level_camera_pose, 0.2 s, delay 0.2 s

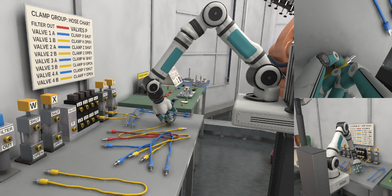R 121 374 1131, 40 84 37, 83 -17 -53, 15, tips 0 -10 143, -20 7 93, 12 16 146, -9 14 147, 12 4 124. Base. Camera 393, 0 22 98, 100 -1 0
R530593533540584537583483447015t500500500i500500500m500500500r500500500l500500500 B500500500

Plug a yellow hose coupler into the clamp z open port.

R530593533540584537583483447001t500498499i500500501r503491496
